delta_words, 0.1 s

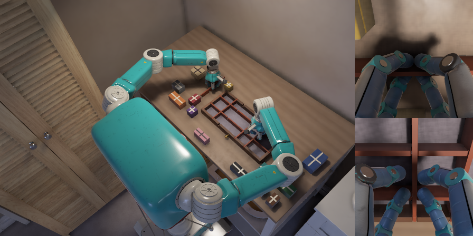R 225 1206 707, 0 100 0, 11 0 99, 23, tips 0 -21 122, 15 0 120, 0 15 120, -15 0 120. L 37 1239 1043, 0 100 0, -11 0 -99, 7, tips 0 10 122, 10 0 123, 0 -10 123, -10 0 123. Base. Camera 1261, -11 82 56, 99 13 0

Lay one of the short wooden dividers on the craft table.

R down 5 open 1t500501501i502500503m500502503r498500503 L right 0 close 7t500496498i493500496m500507496r507500497
